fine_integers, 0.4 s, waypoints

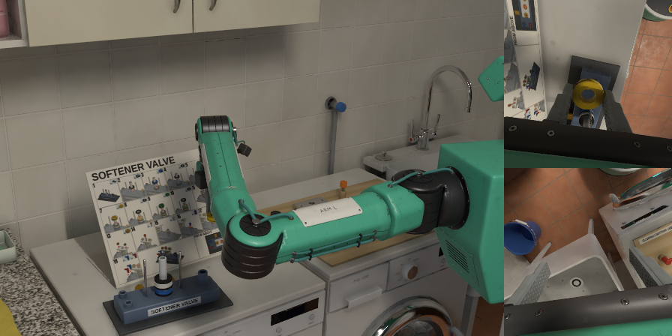R 460 -332 216, 0 0 -100, 0 100 0, 110. L 324 629 208, 1 -1 -100, -97 -25 0, 41. Base. Camera -1030 911 869, 90 -25 -37, -26 -97 2
45995,-33201,21630,3,-31399,-1,11000,32405,62923,20793,24836,-19150,237,4077,0,0,0

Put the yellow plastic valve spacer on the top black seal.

46018,-33161,21624,1,-31406,-4,11000,26345,76840,19472,24642,-19523,239,2876,-2,1,2
